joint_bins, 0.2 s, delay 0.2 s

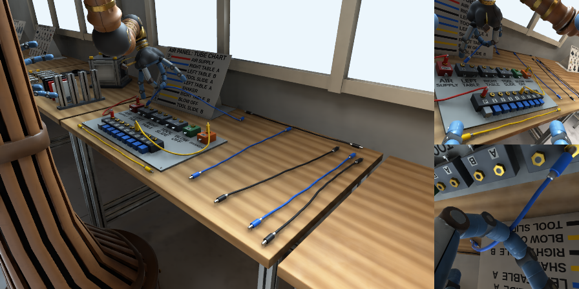R joints -40 20 -12 77 -19 -107 22, 527 107 138, 18 -38 -91, 90 43 0, 0, tips 0 -9 166, 115 0 177, 0 8 166, -116 0 177. L joints 13 -56 33 98 126 -90 34, 123 298 244, 84 -55 2, -19 -26 95, 195, tips 0 110 179, 110 0 179, 0 -109 179, -109 0 179. Torso joints 622. Camera -220 -1006 505, 63 64 -44, 72 -70 0

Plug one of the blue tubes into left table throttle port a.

126 129 127 126 127 126 130 0 128 128 128 128 128 128 128 128 128 128 128 128 128 128 128 128 128 128 128 255 128 128 128 128 128 128 128 128 128 128 128 128 128
